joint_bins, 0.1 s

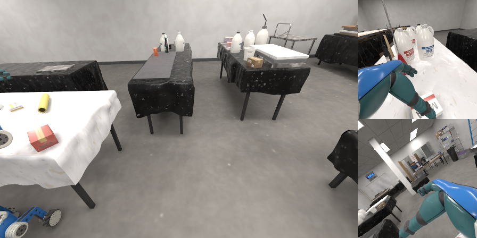R joints 36 22 16 144 -55 -111 85, 418 -466 1162, 81 -55 -21, -56 -83 0, 96, tips 15 -12 123, 21 106 124, 4 106 125. L joints 71 38 -54 68 27 -110 147, 736 289 930, 53 17 -83, 31 -95 0, 96, tips 15 12 123, 21 -106 124, 4 -106 125. Torso joints 511. Base. Camera -212 -1299 1349, 81 7 -58, 5 -100 -4

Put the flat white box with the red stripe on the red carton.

128 128 128 128 128 128 128 255 128 128 128 128 128 128 128 128 128 123 123 128 120 125 135 131 255 128 128 128 128 128 128 128 128 128 128 128 128 128
